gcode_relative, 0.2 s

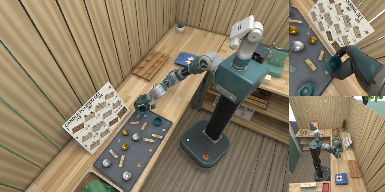R 473 -328 136, 3 -2 -100, 68 -73 3, 55, tips 15 11 124, 24 81 125, 6 81 125, -10 42 56, -22 41 51. Base. Camera 836 267 1187, -33 -51 -79, -79 62 -6

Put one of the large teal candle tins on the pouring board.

G91 G1 X-35.5 Y-34.1 Z-2.3 A-0.2 B-0.5 C-2.1 S39.9
